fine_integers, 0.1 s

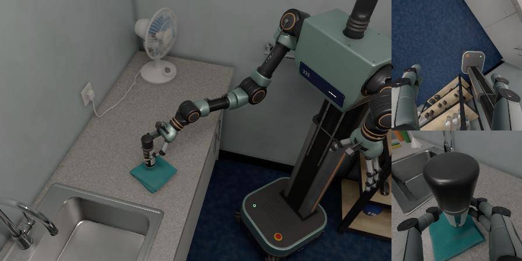R 747 -229 144, 82 1 -58, 1 -100 1, 40, tips 0 -31 145, 12 25 147, -12 27 147. L 314 327 420, 0 0 -100, 0 -100 0, 126, tips 0 75 145, 12 -74 147, -12 -74 147. Camera 1008 593 1211, -34 -58 -74, -87 49 1
74739,-22906,14361,-27900,-181,-14438,3984,0,-3096,14491,1151,2523,14658,-1152,2673,14672,31436,32723,41998,-31414,-3,28,12610,0,7515,14544,1151,-7410,14652,-1152,-7410,14652

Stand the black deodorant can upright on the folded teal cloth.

74537,-21087,12766,-27715,-496,-14403,2539,0,252,13118,1151,-68,13672,-1151,-124,13674,31443,32781,41979,-31414,-5,10,12610,0,7515,14544,1152,-7410,14652,-1151,-7410,14652
